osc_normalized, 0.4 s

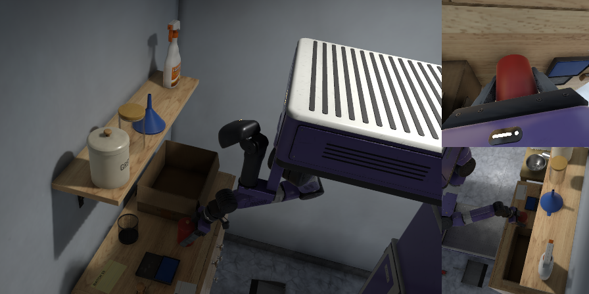R 636 -49 862, 54 15 -83, -26 97 0, 72. Camera 417 908 2066, 11 -80 -59, -97 -22 13

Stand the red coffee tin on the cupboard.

[0.010, -0.002, -0.097, 0.000, 0.000, 0.000, -0.13]
